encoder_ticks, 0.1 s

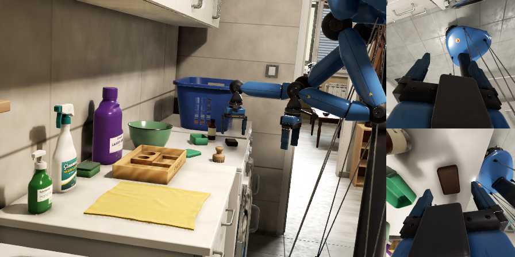R joints -26 37 54 0 -91 77, 585 35 68, 0 0 -100, -77 -64 0, 94. L joints 14 -37 142 0 -105 -14, 203 247 105, 0 0 -100, 0 -100 0, 94. Torso joints 780. Base. Camera -463 1979 479, 54 -82 -18, -82 -56 7
1748,2465,2663,2049,1016,2919,94,2209,1623,3664,2049,858,1887,94,780,0,0,2048

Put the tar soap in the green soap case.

1748,2467,2655,2049,1020,2930,94,2210,1623,3664,2049,858,1887,94,780,0,0,2048
